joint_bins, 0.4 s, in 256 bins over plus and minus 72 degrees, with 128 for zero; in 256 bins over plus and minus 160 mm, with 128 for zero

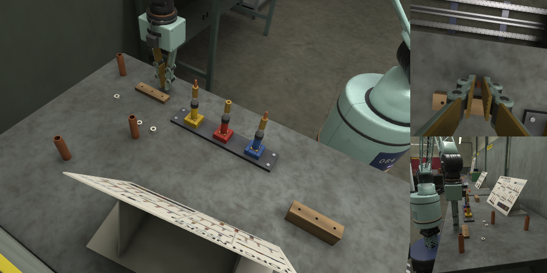R joints 112 41 101 0 38 113, -264 -727 37, 0 0 -100, 71 70 0, 14. Torso joints 50. Base. Camera 545 -819 699, -62 20 -76, 23 97 6

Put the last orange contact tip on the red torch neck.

128 128 128 128 128 128 0 128 128 128 128
